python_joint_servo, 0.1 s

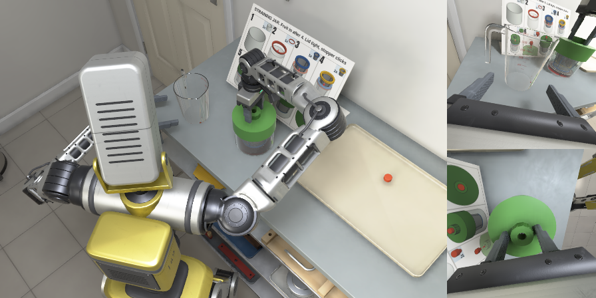R joints -62 145 65 93 112 -81 -17, 471 -168 151, 0 0 -100, -93 37 0, 55. L joints 14 43 -22 110 88 -36 138, 494 131 70, 57 -78 -26, -81 -59 0, 110. Torso joints 424. Base. Camera -415 -371 1229, 55 20 -81, 24 -97 -7
right.servo_j([-1.090, 2.526, 1.133, 1.628, 1.954, -1.414, -0.298])
right.gripper.move(0.055)
left.servo_j([0.241, 0.758, -0.379, 1.912, 1.536, -0.634, 2.410])
left.gripper.move(0.110)
torso.move(0.424)
base.move(0.000, 0.000, 0.000)

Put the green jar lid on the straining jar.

right.servo_j([-1.107, 2.521, 1.153, 1.629, 1.940, -1.423, -0.763])
left.servo_j([0.242, 0.758, -0.381, 1.912, 1.534, -0.635, 2.413])
